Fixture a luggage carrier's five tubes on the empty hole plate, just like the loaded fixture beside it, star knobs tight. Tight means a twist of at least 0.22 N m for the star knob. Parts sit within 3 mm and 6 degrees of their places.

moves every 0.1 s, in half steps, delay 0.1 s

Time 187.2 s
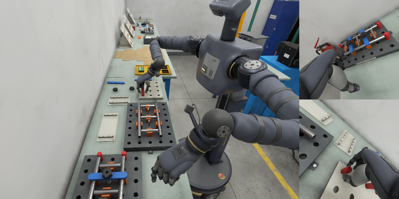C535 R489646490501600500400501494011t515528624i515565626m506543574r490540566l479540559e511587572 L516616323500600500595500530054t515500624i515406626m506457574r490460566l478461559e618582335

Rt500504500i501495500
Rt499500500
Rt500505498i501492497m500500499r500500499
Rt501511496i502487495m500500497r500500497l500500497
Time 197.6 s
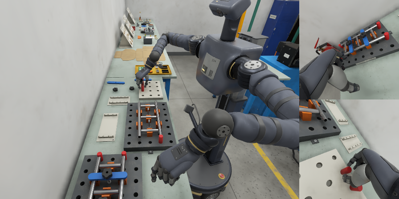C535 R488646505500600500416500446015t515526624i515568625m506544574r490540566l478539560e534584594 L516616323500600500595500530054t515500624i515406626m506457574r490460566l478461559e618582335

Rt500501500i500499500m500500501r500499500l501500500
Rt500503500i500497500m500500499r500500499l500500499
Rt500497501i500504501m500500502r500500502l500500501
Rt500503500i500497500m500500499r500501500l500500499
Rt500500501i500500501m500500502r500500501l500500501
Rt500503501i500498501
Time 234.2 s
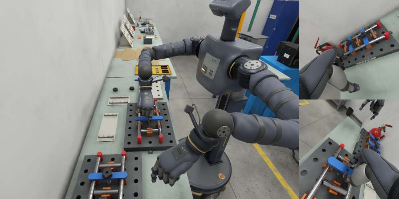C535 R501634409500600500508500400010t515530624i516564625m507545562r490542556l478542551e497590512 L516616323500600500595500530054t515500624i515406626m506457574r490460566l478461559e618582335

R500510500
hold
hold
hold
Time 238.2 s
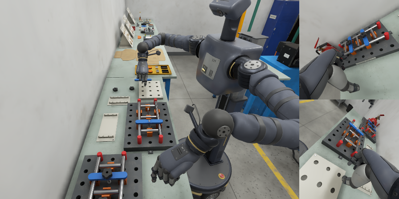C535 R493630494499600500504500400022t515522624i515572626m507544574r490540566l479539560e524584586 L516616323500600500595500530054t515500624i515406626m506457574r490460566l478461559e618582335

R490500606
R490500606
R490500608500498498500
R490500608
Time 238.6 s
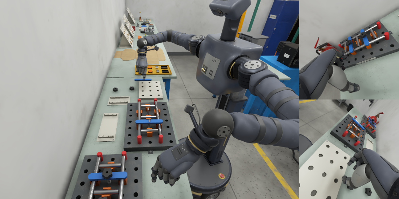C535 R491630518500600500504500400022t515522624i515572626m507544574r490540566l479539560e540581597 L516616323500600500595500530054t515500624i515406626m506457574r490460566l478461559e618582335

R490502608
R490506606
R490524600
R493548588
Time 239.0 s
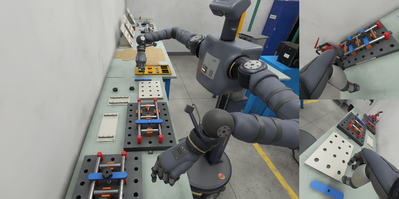C535 R489631541500600499505499400022t515522624i515572626m507544574r490540566l479539560e551576602 L516616323500600500595500530054t515500624i515406626m506457574r490460566l478461559e618582335

R494570562
R497580536
R497572514
R500554504
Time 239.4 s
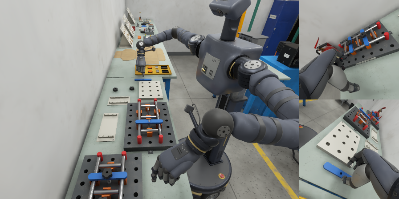C535 R488646553501600500505500400022t515521624i515572626m507544574r490540566l479539560e553576603 L516616323500600500595500530054t515500624i515406626m506457574r490460566l478461559e618582335

R500528500
hold
R500500500
hold
hold
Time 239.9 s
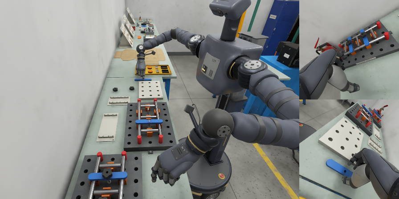C535 R487651553500600500505500400022t515521624i515572626m507544574r490540566l479539560e552577602 L516616323500600500595500530054t515500624i515406626m506457574r490460566l478461559e618582335

hold
hold
R498498500
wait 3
R500512500500500502500
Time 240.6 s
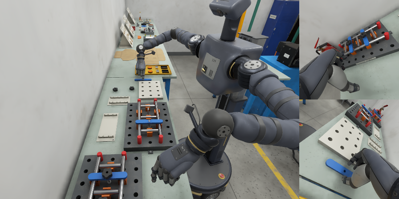C535 R487651553500600500505500400022t515521624i515572626m507544574r490540566l479539560e552577602 L516616323500600500595500530054t515500624i515406626m506457574r490460566l478461559e618582335

R500524500t500501500i500498500
R500524500t500505499i500494499m500500499r500500499l500500499
R500516500t501500500i500499500m500500501r500500501
R500508500t500500501
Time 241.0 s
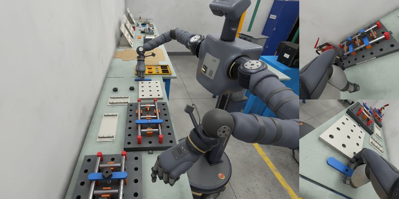C535 R487655553500600500505500400018t515524624i515569625m507544573r490540565l478539559e551578602 L516616323500600500595500530054t515500624i515406626m506457574r490460566l478461559e618582335

Rr500500501
Rl500500501
Rt500505500i500496500
R500504500t500507500i500495500
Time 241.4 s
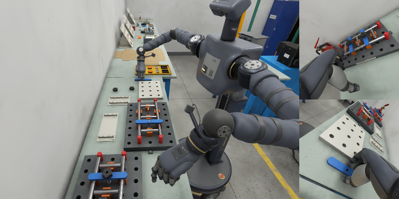C535 R487655553499600500505500400019t515523625i515570626m507544575r490540566l478539560e551578602 L516616323500600500595500530054t515500624i515406626m506457574r490460566l478461559e618582335

Ri500494500
Rt500507499i500494500
Rt500507499i500497500
Rt500503499
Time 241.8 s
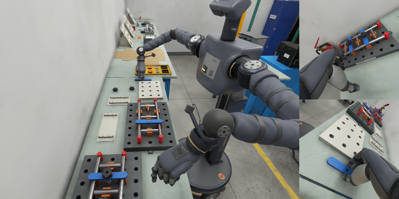C535 R487655553499600500505500400011t515528625i515565626m507544575r490540566l478539560e551578602 L516616323500600500595500530054t515500624i515406626m506457574r490460566l478461559e618582335

Rt501508498i501493498m500500499r500500499l501500499
Rt501513496i502488496m500500497r500500497l501500497
R500500502t501516495i502484495
R502478502m500500497r500500497l501500497
R500448498m500500497r500500497l501501497
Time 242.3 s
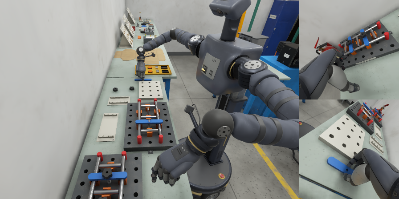C535 R487655553500600500505500400009t515530624i515564625m507544572r490540564l479539557e551578602 L516616323500600500595500530054t515500624i515406626m506457574r490460566l478461559e618582335

R500418490m500500497r500500497
R505400480m500500497r500500497l500500498
R505400460m500500497r500500497l500500498
R506416440
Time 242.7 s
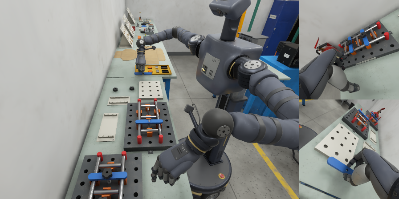C535 R487637550499600500505500400009t515530624i515564626m507544568r491540560l479540554e554575603 L516616323500600500595500530054t515500624i515406626m506457574r490460566l478461559e618582335

R507448416m500500497r500501497l500501498
R508476398
R510492390m500500497r499501498
R512496390500498500500
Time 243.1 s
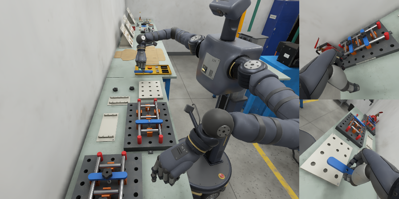C535 R489628531500600500505500400009t515530624i515564626m507544565r491541557l479541552e549577602 L516616323500600500595500530054t515500624i515406626m506457574r490460566l478461559e618582335

R512498390m500501498r499501499l500501499e437518472
R510498390e433514466
R512498390498500500500
R512498390r500502499
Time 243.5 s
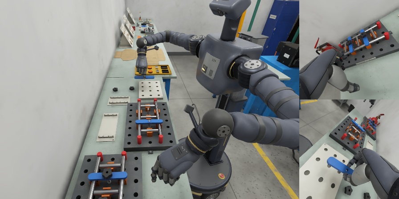C535 R492628507500600501506501400010t515530624i515564626m507545563r490542556l478541551e536581595 L516616323500600500595500530054t515500624i515406626m506457574r490460566l478461559e618582335

R512498390
R512498390
R512498390e429510425
R510498390e433506421
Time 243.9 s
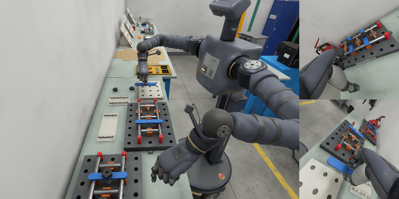C535 R494628483500600500506500400010t515530624i515564626m507545563r490543556l478542551e520586582 L516616323500600500595500530054t515500624i515406626m506457574r490460566l478461559e618582335

R510498392e439506418
R512498392e443506408
R512498392e449504404
R512500392e457506404
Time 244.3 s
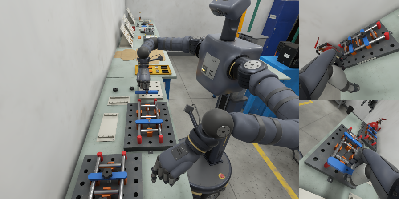C535 R497627459500600500506500400010t515530624i515564626m507545563r490543556l478542551e506587563 L516616323500600500595500530054t515500624i515406626m506457574r490460566l478461559e618582335

R512502398e466502403
R509508408
R506520432
R505528460
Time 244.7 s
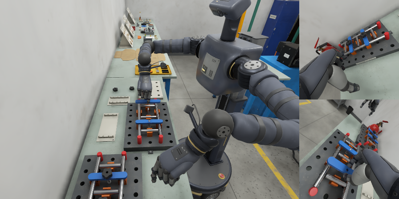C535 R499629437500600501506501400010t515530624i515564626m507545563r490543556l478542551e498588542 L516616323500600500595500530054t515500624i515406626m506457574r490460566l478461559e618582335

R503520484
hold
hold
hold
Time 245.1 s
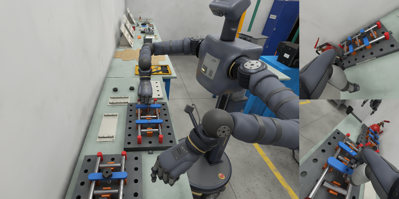C535 R499633434500600500506500400010t515530624i515564626m507545563r490543556l478542551e497590537 L516616323500600500595500530054t515500624i515406626m506457574r490460566l478461559e618582335

hold
R500498500500498500500
R500500502
R500502502
R498502502
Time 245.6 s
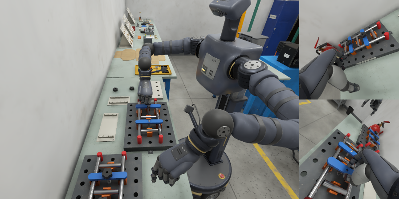C535 R499633434500600500506500400010t515530624i515564626m507545563r490543556l478542551e497590537 L516616323500600500595500530054t515500624i515406626m506457574r490460566l478461559e618582335

R498504500
R500506500
R502510500
R500508500
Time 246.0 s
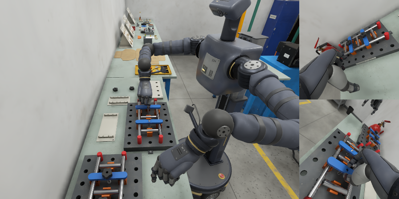C535 R499634434500600500507500400010t515530624i515564626m507545563r490543556l478542551e497591537 L516616323500600500595500530054t515500624i515406626m506457574r490460566l478461559e618582335

hold
Rt501514496i503484495
hold
hold
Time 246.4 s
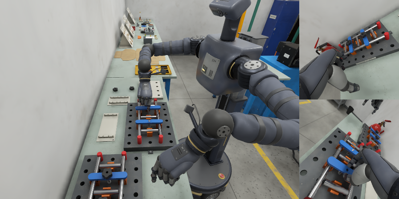C535 R499636434500600500507500400010t515530624i515564626m507545563r490543556l478542551e498592537 L516616323500600500595500530054t515500624i515406626m506457574r490460566l478461559e618582335

R502506502
R502514502
R500516500
R500510500t500511497i501488496
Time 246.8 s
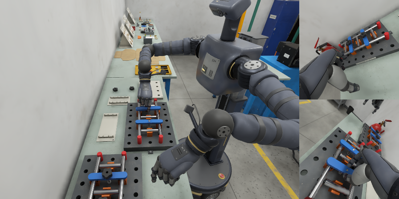C535 R499637434500600500507500400010t515530624i516564626m507545563r490543556l478542551e498593537 L516616323500600500595500530054t515500624i515406626m506457574r490460566l478461559e618582335

R500504500t500504499i500496499
Rt500499500i500501500
Rt500498500i500502500
Rt500497500i500503500
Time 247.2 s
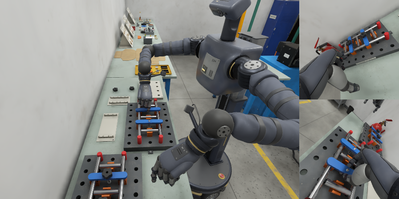C535 R499639434500600500507500400012t514528625i515565626m507545563r490543556l478542551e498594537 L516616323500600500595500530054t515500624i515406626m506457574r490460566l478461559e618582335

Rt500496500i500504500
Rm500499505r500498504l500500503
Rm499499506l500499503
Rm499500506r500498507l501498506
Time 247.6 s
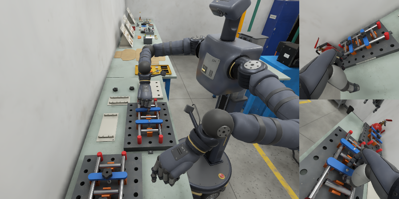C535 R499639434500600500507500400018t514524624i515569626m507544565r490542558l478541552e498594537 L516616323500600500595500530054t515500624i515406626m506457574r490460566l478461559e618582335

Rt501500500m500500506r500500504l500499503
R502496500t501497500i500503500m500500502r500500504l500500503
R502474500m500500502r500500502l500500502
R500452500m500500502r500500502
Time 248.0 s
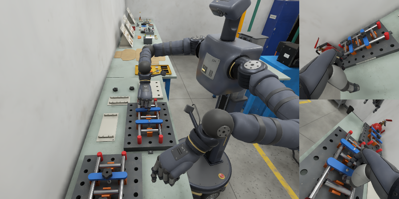C535 R499638434500600500506500400020t515523624i516571626m506544571r490541563l478540557e498593537 L516616323500600500595500530054t515500624i515406626m506457574r490460566l478461559e618582335

R500448500t500499500r500500502
R500454500m500500502l501500501
R500474502r500499501
hold
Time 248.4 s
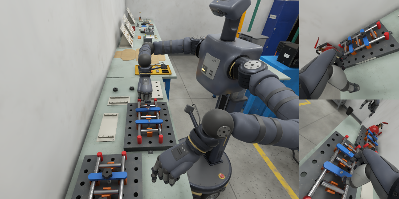C535 R499627434500600500506500400022t515521624i516573626m506544574r490541565l479540559e497589537 L516616323500600500595500530054t515500624i515406626m506457574r490460566l478461559e618582335

R500500500l500499501
R500500500
hold
Rt500496501i500505501m500500505
Rt500486502i501513501m499505523
Rt500475500i504525500m498528543
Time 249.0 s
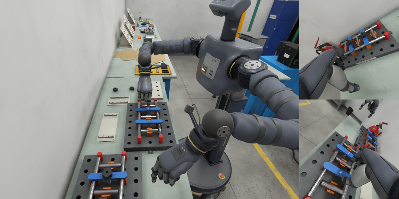C535 R499627434500600500507500400024t515520625i516574626m506544575r490540566l479539560e497588537 L516616323500600500595500530054t515500624i515406626m506457574r490460566l478461559e618582335

Rt500473497i506524498m497551543
Rt500480497i506516498m501554526
Ri505510498m503533507
Rm502517500
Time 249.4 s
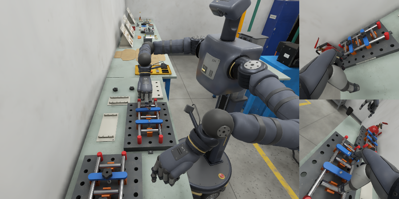C535 R499627434500600500507500400089t515492624i521601625m504590625r490540566l479539560e497588537 L516616323500600500595500530054t515500624i515406626m506457574r490460566l478461559e618582335

Rm501507500
hold
hold
hold
hold
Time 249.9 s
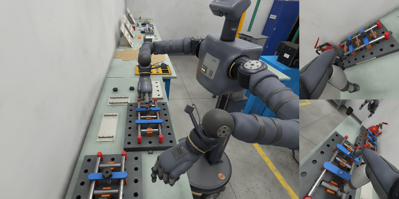C535 R499627434500600500507500400096t515488623i524606624m506607625r490540566l479539560e497588537 L516616323500600500595500530054t515500624i515406626m506457574r490460566l478461559e618582335

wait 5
R481500525500502500500t500506501i500495501m500497500e503492524
R458500552500504500500t500515501i500486501m500489500
R443500572500506500500t500515501i500485501m500488500
R437500582500508500500t500512500i500488500m500488500
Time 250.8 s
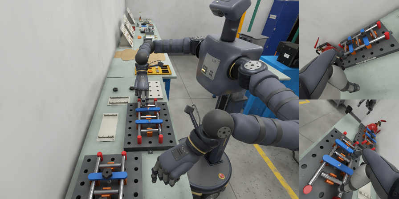C535 R493627441500600500505500400085t515498624i524596626m506600625r490540566l479539560e498587542 L516616323500600500595500530054t515500624i515406626m506457574r490460566l478461559e618583335

R435502584500508498500t500512500i500489500m500488500
R435504584500508500500t500513500i500489500m500488500
R435506582500508500500t500506500i500490500m500488500e524498555
R433506582500508500500t500504500i500495500m500495500e522496547
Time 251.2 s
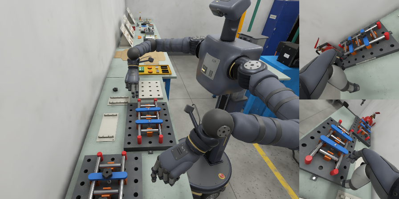C535 R479628459500600500498500400055t515513624i524581626m506584625r490540566l479539560e503589556 L516616323500600500595500530054t515500624i515406626m506457574r490460566l478461559e618583335

R433506584500508500500t500503500i500497500m500495500e521496541
R435510584500508500500t500502500m500499500
R435510584500506500500t500507499i499495499m500496499r500500498l500501498
R435514582502506500500t500501500i500499500m500499500r500500501l501500500
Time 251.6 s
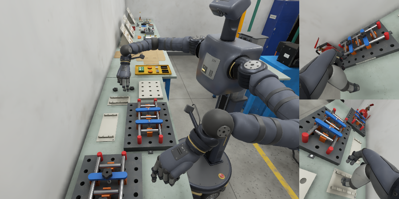C535 R464630477500600499493499400047t515516624i524577626m506579625r490540566l479539560e507588566 L516616323500600500595500530054t515500624i515406626m506457574r490460566l478461559e618582335

R435518582502506500500i500501500m500498500r500500501
R435520582500506500500r500500501l500500501
R437528580e506504506
R439534576502502502500t500499500e500504498
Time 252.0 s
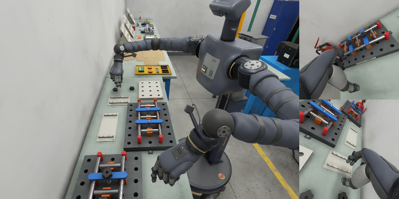C535 R450634495500600499488499401045t515518624i524577625m506577625r490540566l479539560e510590570 L516616323500600500595500530054t515500624i515406626m506457574r490460566l478461559e618582335

R448542566502502502500e496510492
R458552554
R473552535
R485544515
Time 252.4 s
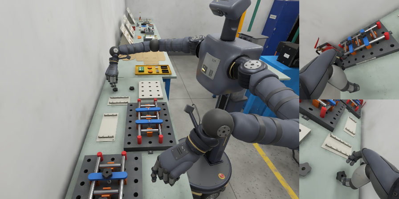C535 R439644509500600500487500401045t515517624i524577625m506576625r490540566l478539560e510592568 L516616323500600500595500530054t515500624i515406626m506457574r490460566l478461559e618582335

R496526504
hold
hold
R500500502
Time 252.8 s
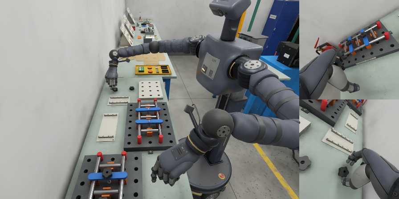C535 R438649510500600500488500401045t515517624i524577625m506576625r490540566l478539560e509595567 L516616323500600500595500530054t515500624i515406626m506457574r490460566l478461559e618582335

hold
R500502500
R502516500500502498500
R502528502t500501500
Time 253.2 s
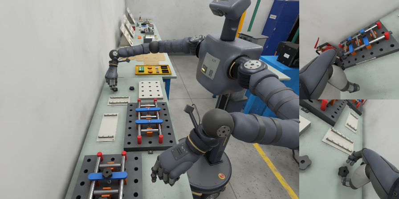C535 R438649510500600500487500401045t515517624i524577625m506576625r490540566l478539560e509595567 L516616323500600500595500530054t515500624i515406626m506457574r490460566l478461559e618582335

R500528504t500506500i500497500m500498500r500500499l501500499
R500520502t500501500i500499500m500499500r500501500l501500500
Rt500505500i500497500m500497500r500500499
Rt500498500i500499500m501500500r500500501
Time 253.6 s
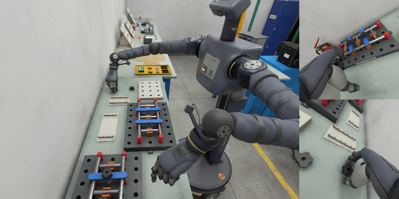C535 R438655511501600500487500401041t515520624i524575625m506575625r490540566l479539559e509597566 L516616323500600500595500530054t515500624i515406626m506457574r490460566l478461559e618582335

Rt500503500i500496500m500496500
R500500500t500504500i500495500m500495500
Ri500495500
Rt500505500i500495500m500495500
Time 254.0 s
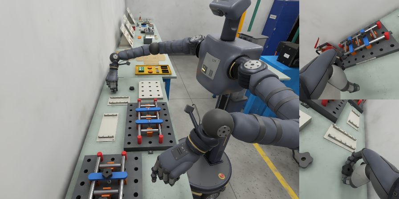C535 R438655511500600500487500401033t515523625i524570625m506571625r490540566l479539560e509597566 L516616323500600500595500530054t515500624i515406626m506457574r490460566l478461559e618582335

Rt500500499i500495500m500495500
Rt500501500i500499500m500499500
Rt501508498i499498499m500498499r500500499l500500499
Rt501515497i499497499m500497498r500500497l500500497
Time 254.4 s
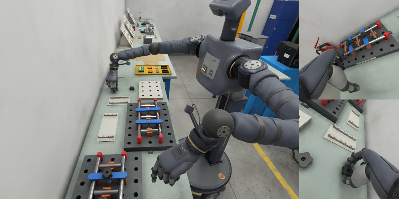C535 R438655511500600500487500401031t515522625i524568626m506568626r490540566l479539560e509597566 L516616323500600500595500530054t515500624i515406626m506457574r490460566l478461559e618582335

R500496500t501516496i499494498m500494497
R500474500t501514497r500500497l501500497
R502446498i499492498m500493498r500500497l501500498
R504418492r500500497l501500498e500466512
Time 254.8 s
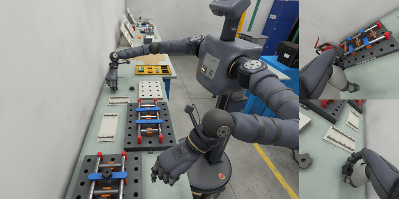C535 R438651511500600500487500401028t515526624i524568625m506568625r490540563l479539556e509596566 L516616323500600500595500530054t515500624i515406626m506457574r490460566l478461559e618582335

R511402484500498500500r500500497l500500498e496456510
R521404467500494500500
R532418449500492500500r500500497l500500498
R543446430500490500500
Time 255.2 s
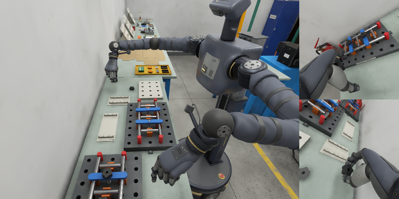C535 R442631505500600500489500401028t515525624i523568625m507568625r490540560l479539554e509589568 L516616323500600500595500530054t515500624i515406626m506457574r490460566l478461559e618582335

R551474414500490500500
R557494406500488498500t502514497r500501498l500501499
R558500404498488498500e485496475
R557500406498488500500e483500469
